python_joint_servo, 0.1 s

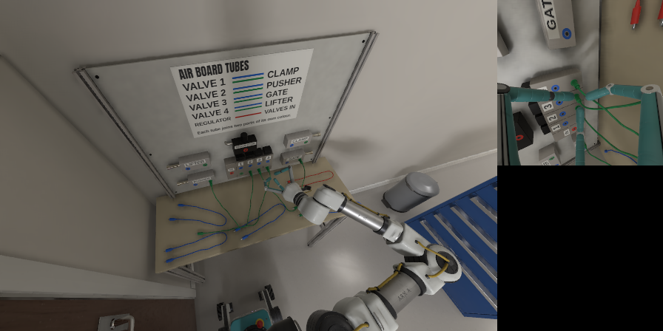R joints 101 85 -82 128 -129 41 89, 652 -268 131, 90 22 -39, -44 57 -70, 24, tips 0 -18 167, 15 9 167, -16 10 167. Torso joints 206. Base. Head -16 53. Camera 213 -31 868, 57 -17 -80, -28 -96 0
arm.servo_j([1.763, 1.489, -1.423, 2.241, -2.245, 0.724, 1.551])
arm.gripper.move(0.024)
arm.move_thumb(0.000, -0.018, 0.167)
arm.move_index(0.015, 0.009, 0.167)
arm.move_middle(-0.016, 0.010, 0.167)
torso.move(0.206)
base.move(0.000, 0.000, 0.000)
head.move(-0.287, 0.930)

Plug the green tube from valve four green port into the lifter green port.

arm.servo_j([1.823, 1.458, -1.388, 2.236, -2.077, 0.905, 1.307])
arm.move_thumb(0.000, -0.018, 0.168)
arm.move_index(0.016, 0.009, 0.167)
arm.move_middle(-0.017, 0.010, 0.168)
head.move(-0.288, 0.931)
